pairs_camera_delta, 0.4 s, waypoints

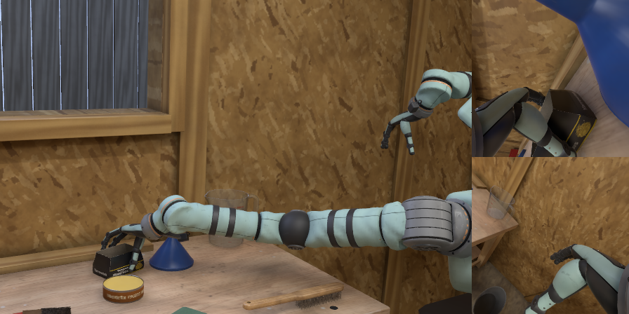R 438 -24 1589, -4 98 19, -52 -18 83, 81, tips 13 -10 103, 18 89 104, 3 89 105. L -291 250 1456, -50 87 2, 73 43 -54, 80, tips 13 10 103, 18 -78 106, 3 -87 105. Camera 568, 4 -98 -19

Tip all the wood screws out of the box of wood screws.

R: position x=-1 y=+0 z=+0 rotation rx=-0.2 ry=+0.0 rz=+0.1 | L: position x=+0 y=+0 z=-1 rotation rx=+0.0 ry=+0.5 rz=+0.2 grip=-10 thumb thumb_x=+0 thumb_y=-10 thumb_z=+2 index index_x=+0 index_y=+6 index_z=+0 middle middle_x=+0 middle_y=+8 middle_z=+1
